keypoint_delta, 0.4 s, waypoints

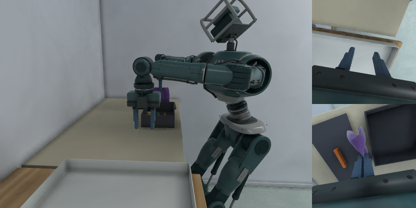R 31 305 1594, 0 100 1, -7 1 -100, 3. L -41 281 781, 0 100 0, 99 0 -13, 46. Base. Camera 1284, 0 25 97, 100 0 0

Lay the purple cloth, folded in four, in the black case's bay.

R490582385500499494501499503 L500500500499500500499500500 B500500500
